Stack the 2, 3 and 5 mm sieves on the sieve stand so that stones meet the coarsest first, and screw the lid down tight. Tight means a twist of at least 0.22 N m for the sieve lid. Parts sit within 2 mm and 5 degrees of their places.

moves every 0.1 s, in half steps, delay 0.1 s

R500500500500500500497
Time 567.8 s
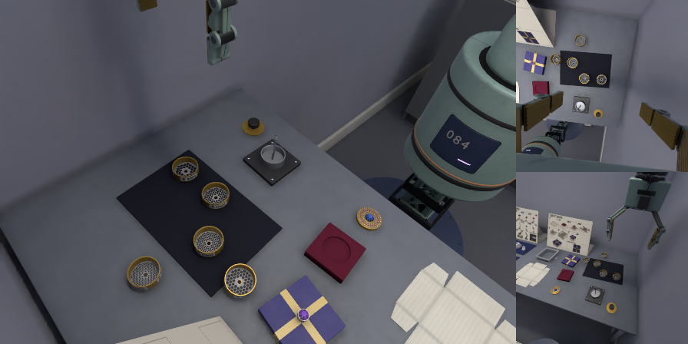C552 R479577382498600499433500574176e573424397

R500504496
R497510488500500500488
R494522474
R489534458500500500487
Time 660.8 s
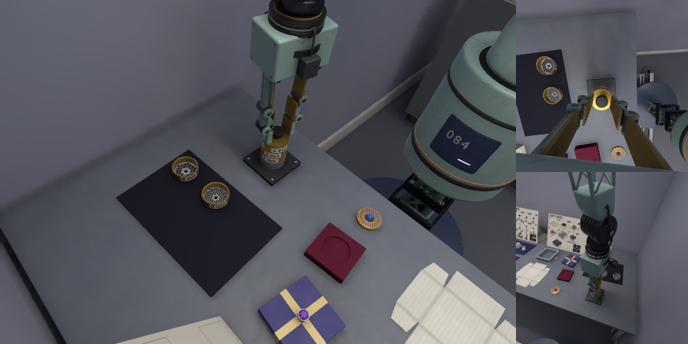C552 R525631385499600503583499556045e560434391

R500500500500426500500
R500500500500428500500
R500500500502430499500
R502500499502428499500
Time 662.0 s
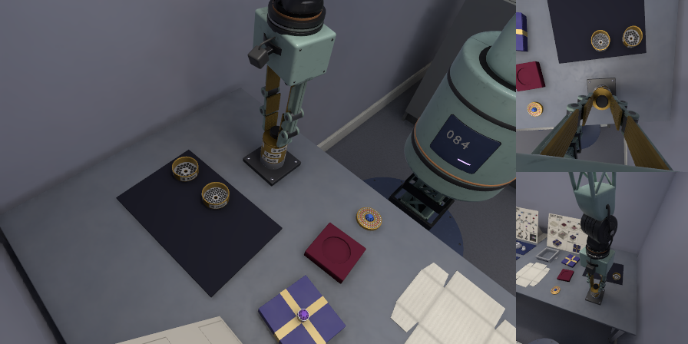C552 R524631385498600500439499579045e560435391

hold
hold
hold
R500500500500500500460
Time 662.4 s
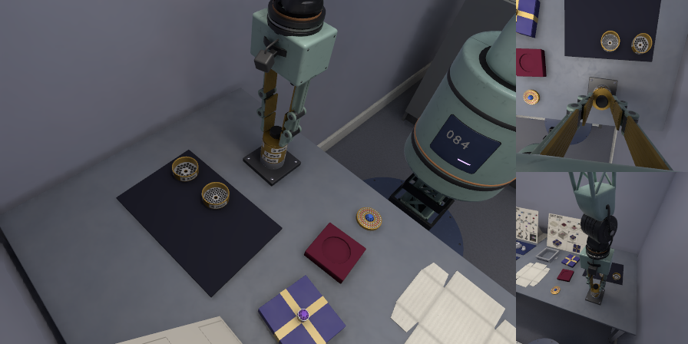C552 R524631385498600500434499575045e560435391

R500500500500500500460
R500500500500500500460
R500500500500500500460
R500500500500500500471
hold
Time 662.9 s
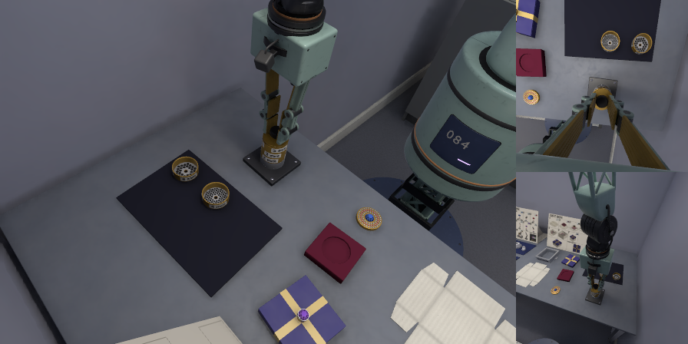C552 R524631385498600500434499575029e560435391

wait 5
R500500500500508500500
R500500500500532500500
R500500500500558500500
R500500500500572500500
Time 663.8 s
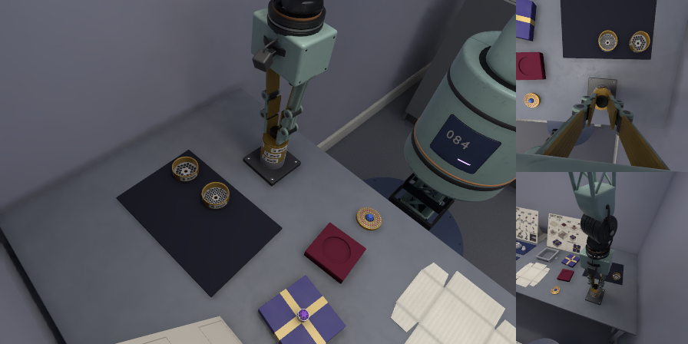C552 R524631385498600500441499581028e560435391

R500500500500574500500
R500500500500572500500
R500500500501572502500
R500500500501570502500
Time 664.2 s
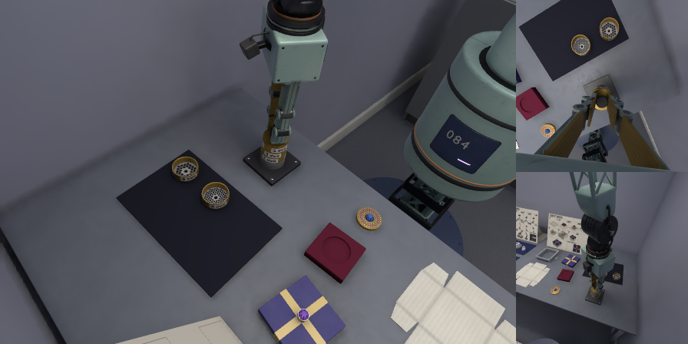C552 R524631385499600501497499600028e559435391

R500500500501570502500
R500500500500572500500
R500500500500572500500
R500500500500572500500
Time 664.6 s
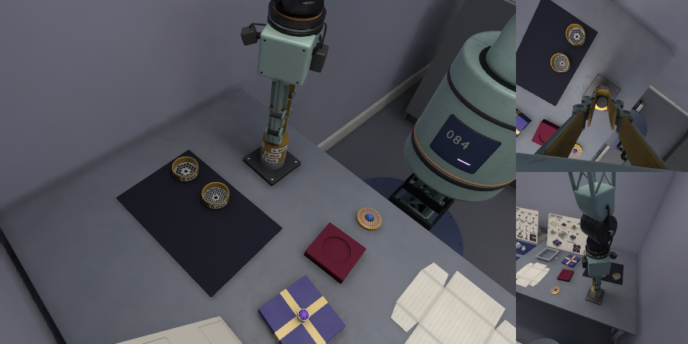C552 R525631385498600502541499591028e560435391

R500500500500572500500
R500500500500572500500
R500500500500572500500
R500500500500572500500
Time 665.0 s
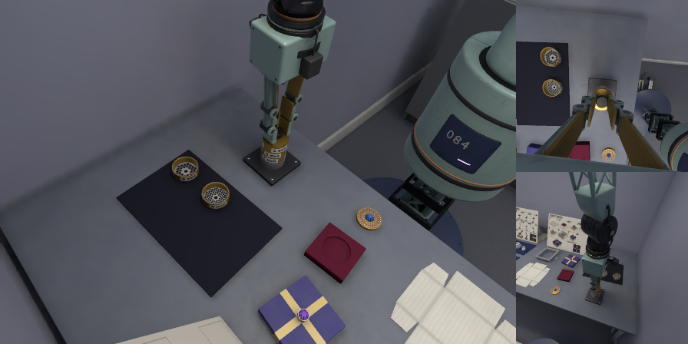C552 R525631385500600503582499558028e559435391

R500500500501572502500
R500500500501572502500
R500500500501572502500
R500500500498572501500
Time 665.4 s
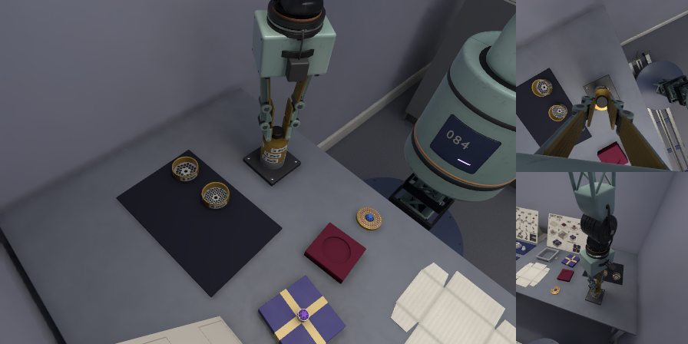C552 R525631385500600504600499509028e560435391

R500500500498572501500
R500500500501572502500
R500500500503572501500
R500500500500572500500
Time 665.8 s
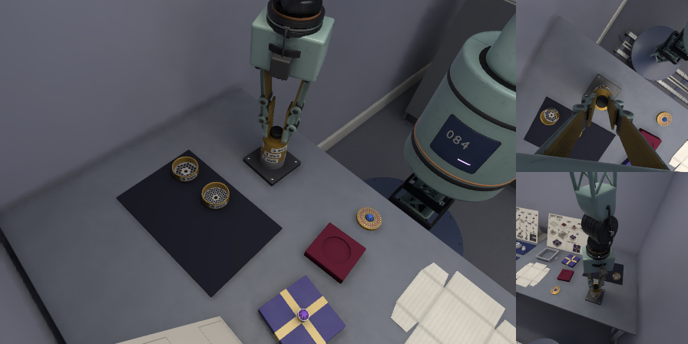C552 R525631384502600502591499458028e559435391

R500500500498562501500
R500500500498536501500
hold
hold
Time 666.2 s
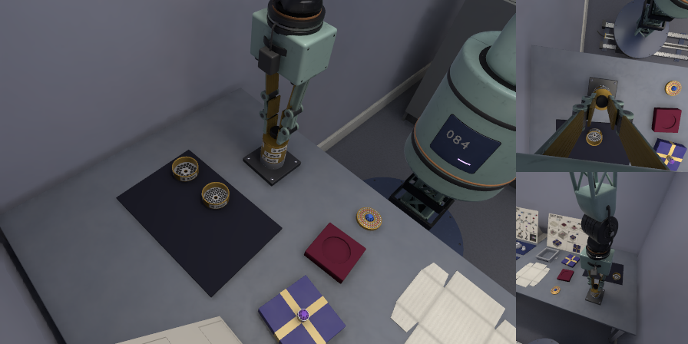C552 R524631384502600501566499425028e559435392

R500500500500500500516
hold
hold
hold
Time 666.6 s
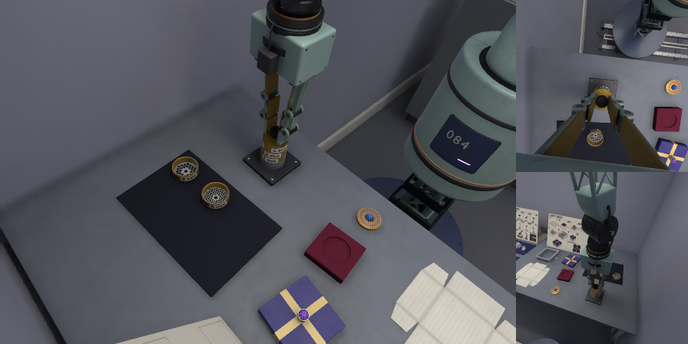C552 R524631384503600502565499424036e559435391

hold
hold
R500500500500490500500
R500500500500462500500
R500500500500438500500
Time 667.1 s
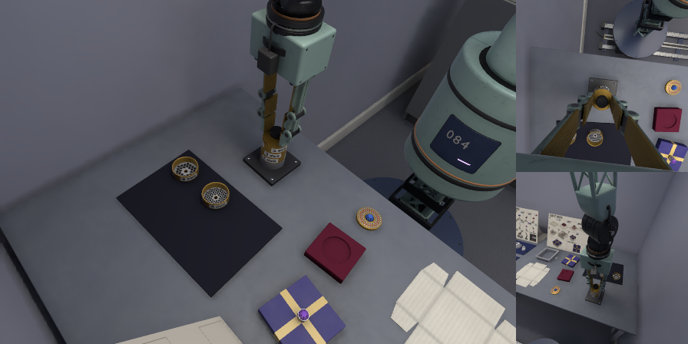C552 R524631384503600502567499426045e559435391

R500500500500428500500
R500500500499428498500
R500500500499428498500
R500500500500428500500
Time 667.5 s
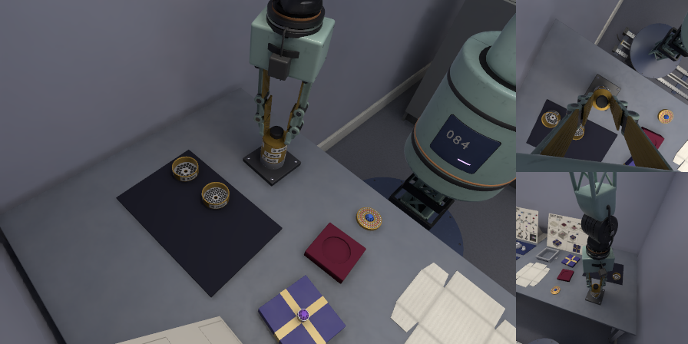C552 R525631384502600503594499465045e559435391

R500500500500428500500
R500500500500428500500
R500500500500428500500
R502500499500428500500
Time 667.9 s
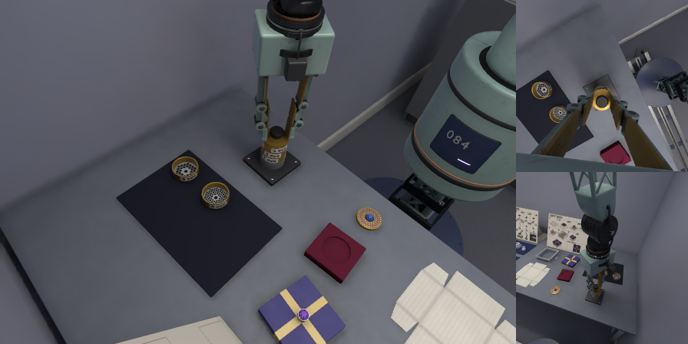C552 R525631385501600503598499518045e559435391

R500500500499428498500
R500500500499428498500
R500500500500428500500
R500500500500428500500
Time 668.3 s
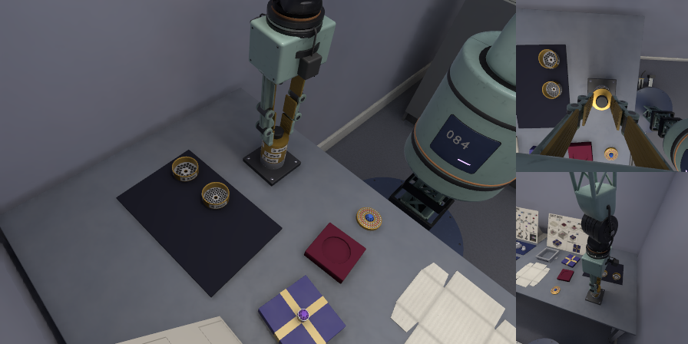C552 R525631385500600503576498565045e559435391

R500500500500428500500
R500500500500428500500
R500500500500430500500
R500500500502430499500
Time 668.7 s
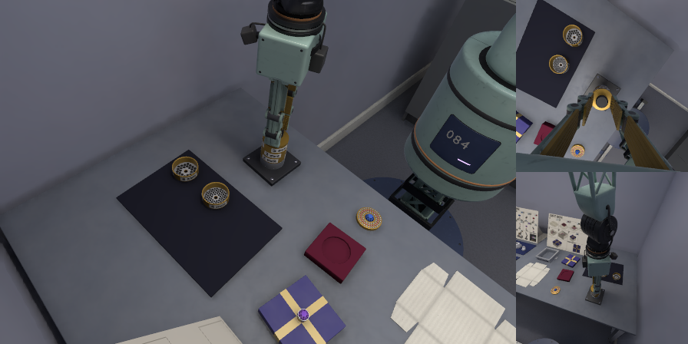C552 R525631385498600502527499596045e560435391

R500500500502428499500
R500500500500428500500
R500500500499428498500
R500500500499428498500
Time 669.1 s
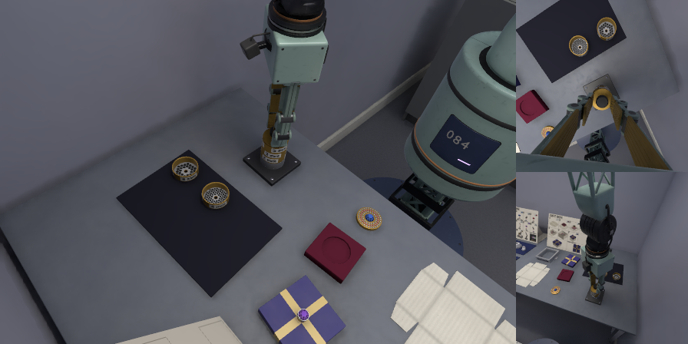C552 R524631385498600501481498598045e560435391

R500500500500428500500
R500500500500444500500
R500500500500472500500
hold
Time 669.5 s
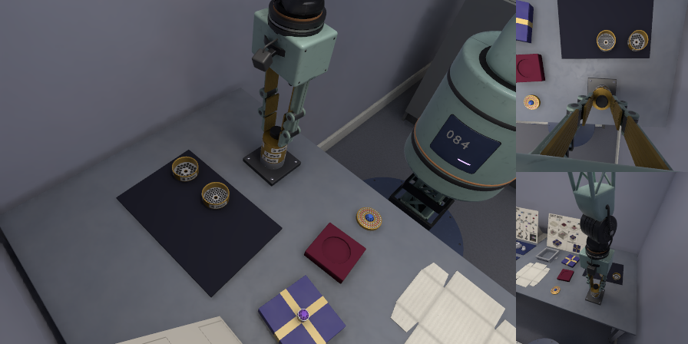C552 R524631385498600500437499578045e560435391

hold
hold
hold
R500500500500500500460
R500500500500500500460
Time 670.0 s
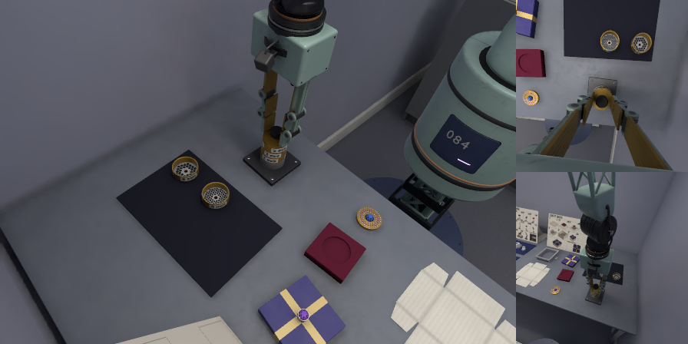C552 R524631386498600500435499576045e560435391

R500500500500500500460
R500500500500500500463
hold
hold
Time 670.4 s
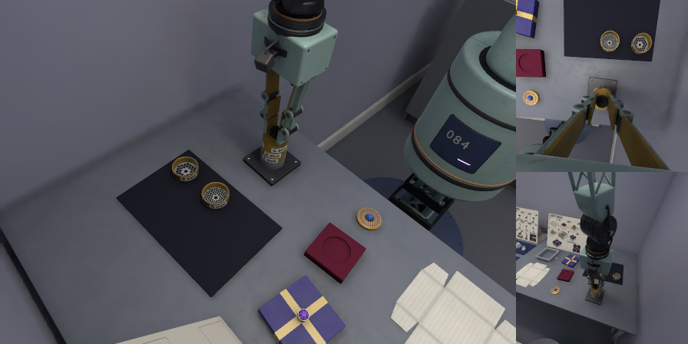C552 R524631385498600500435499576028e560435391

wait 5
R500500500500516500500
R500500500500544500500
R500500500500566500500
R500500500500572500500
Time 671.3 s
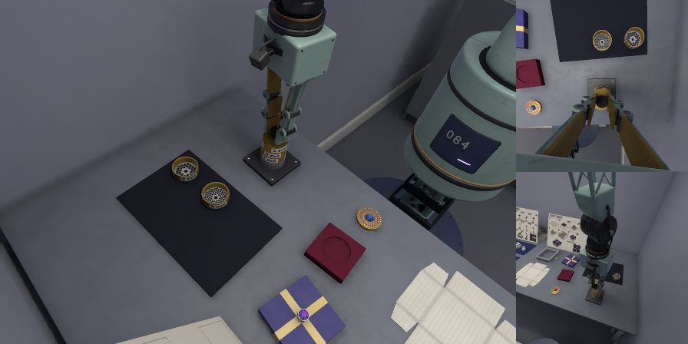C552 R524631385498600500451499587028e559435391

R500500500500572500500
R500500500501572502500
R500500500501572502500
R500500500501572502500
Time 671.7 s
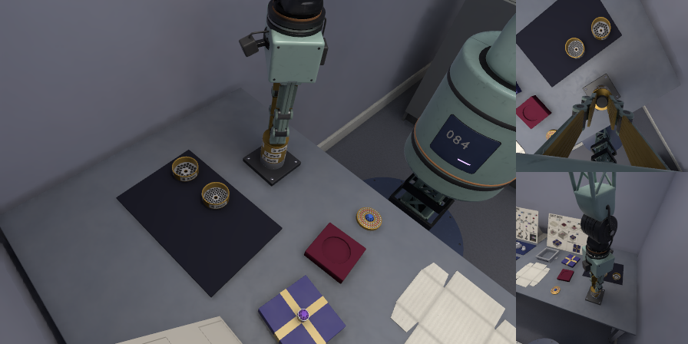C552 R524631385498600501503499600028e559435391

R500500500500572500500
R500500500500572500500
R500500500500572500500
R500500500500572500500
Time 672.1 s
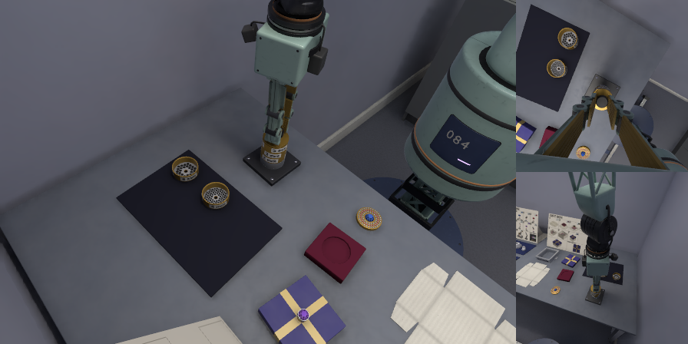C552 R525631385499600503558499581028e559435391

R500500500500572500500
R500500500500572500500
R500500500500572500500
R500500500500572500500
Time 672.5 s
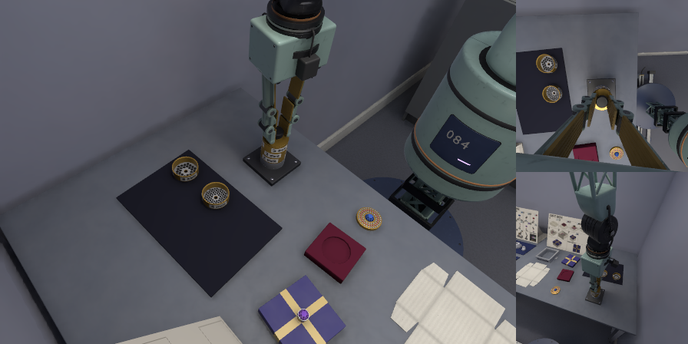C552 R525631385500600503591499541028e559435391

R500500500501572502500
R500500500501572502500
R500500500500570500500
R500500500498572501500
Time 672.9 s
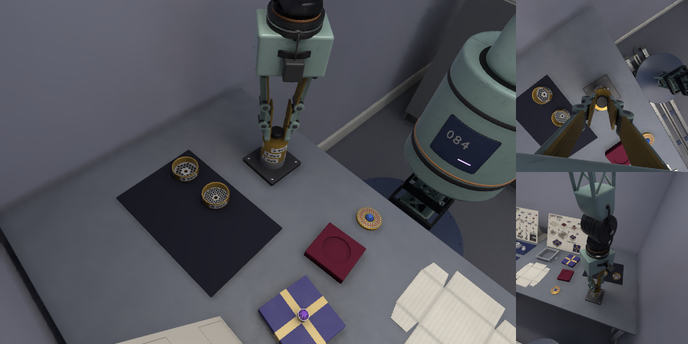C552 R525631385501600504600499497028e559435391

R500500500500574500500
R500500500503572501500
R501500497501572502500
R500498500497572502500
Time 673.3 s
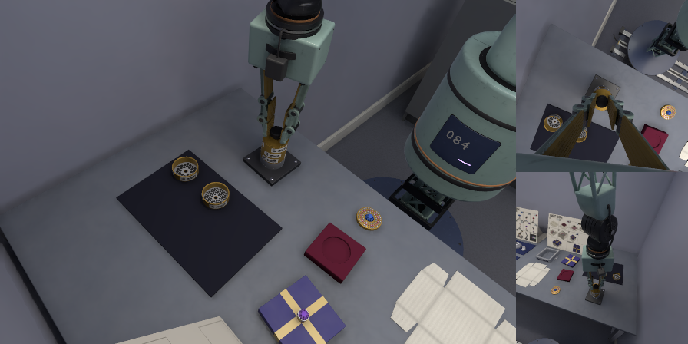C552 R524631384503600503585499447028e559435391

R500498500500552500500
R499498503502522499500
hold
hold
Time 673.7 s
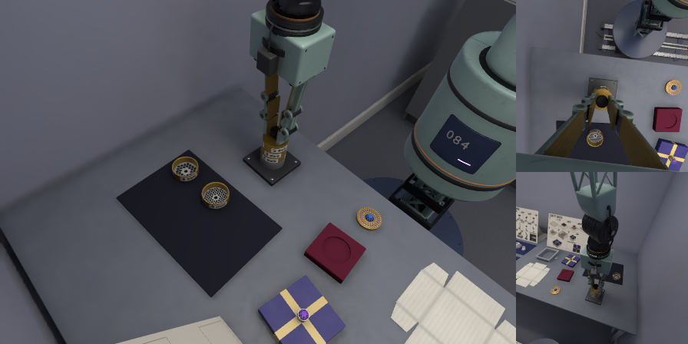C552 R524631384502600501565499424028e559435391

R500500500502500499516
hold
hold
hold
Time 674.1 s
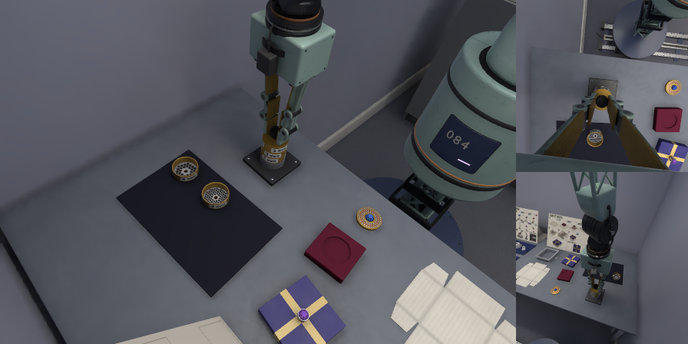C552 R524631384503600502565500424032e559435391

R500500500
hold
hold
hold
R500500500500492500500
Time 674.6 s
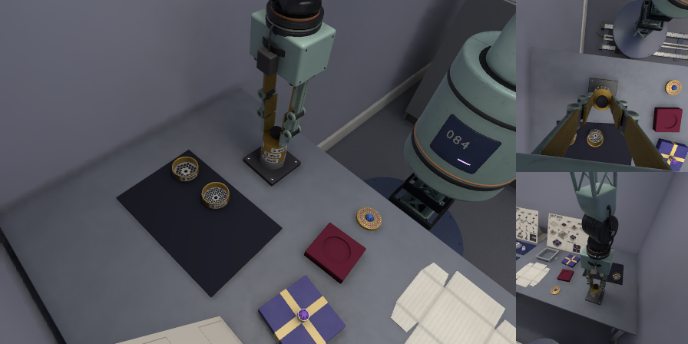C552 R524631384503600502565500424045e559435391

R500500500500466500500
R500500500500440500500
R500500500499428498500
R500500500499426498500
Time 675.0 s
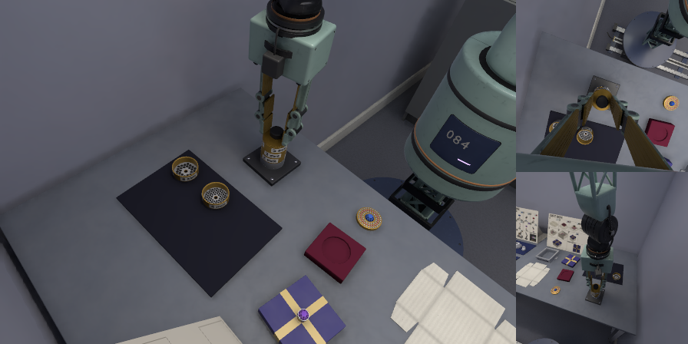C552 R524631384502600503585500447045e559435391

R500500500500428500500
R502500499500428500500
R502500499500428500500
R500500500499428498500
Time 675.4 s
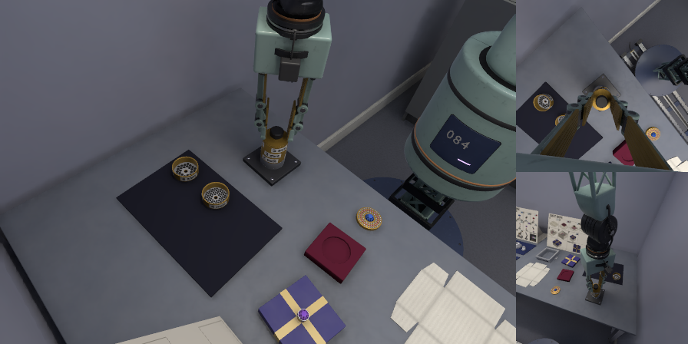C552 R525631385501600503600499497045e559435391

R500500500499428498500
R497500499500428500500
R499500498500428500500
R500500500500430500500
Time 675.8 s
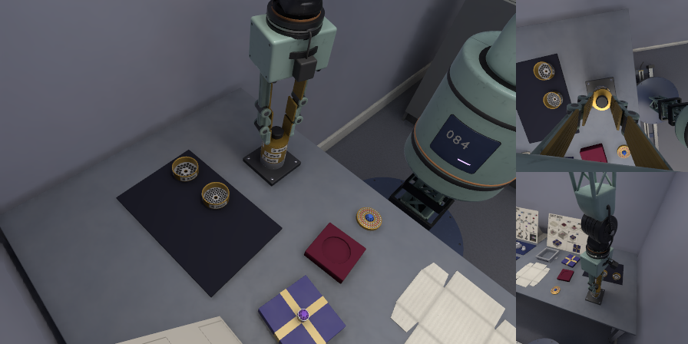C552 R525631385500600503588499548045e559435391

R500500500500430500500
R500500500500428500500
R500500500499428498500
R501500502499428498500
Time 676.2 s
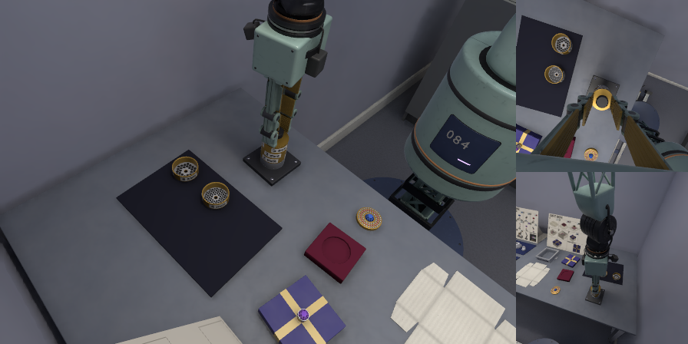C552 R525631385498600503546498589045e559435391

R500500500500428500500
R500500500500428500500
R500500500500428500500
R500500500500428500500
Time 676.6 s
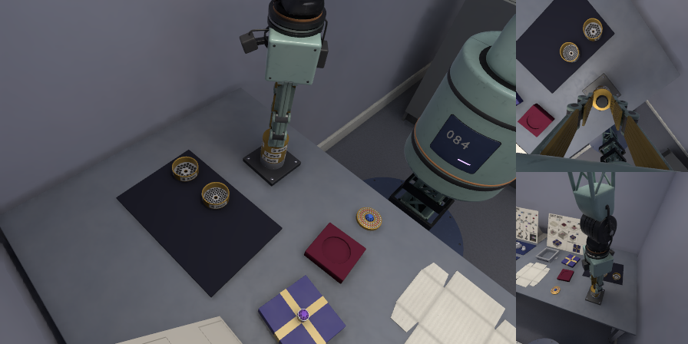C552 R524631385498600501502499600045e559435391

R500500500500428500500
R500500500502428499500
R501500502502428499500
R500500500500442500500
